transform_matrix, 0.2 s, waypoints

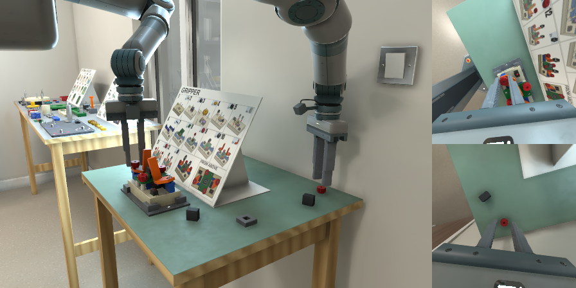R 725 -251 43, 0 0 -100, 39 92 0, 40. L 311 47 90, 0 0 -100, 97 -26 0, 24. Base. Camera -1 -801 367, 55 80 -25, 83 -56 0
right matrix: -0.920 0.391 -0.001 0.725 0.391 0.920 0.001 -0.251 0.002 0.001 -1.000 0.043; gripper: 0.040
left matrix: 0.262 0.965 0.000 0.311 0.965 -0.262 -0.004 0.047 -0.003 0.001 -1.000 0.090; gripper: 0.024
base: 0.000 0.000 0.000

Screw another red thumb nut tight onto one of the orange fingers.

right matrix: -0.920 0.391 -0.001 0.725 0.391 0.920 0.002 -0.252 0.002 0.001 -1.000 0.043
left matrix: -0.036 0.999 0.000 0.310 0.999 0.036 -0.003 0.047 -0.003 0.000 -1.000 0.090; gripper: 0.034
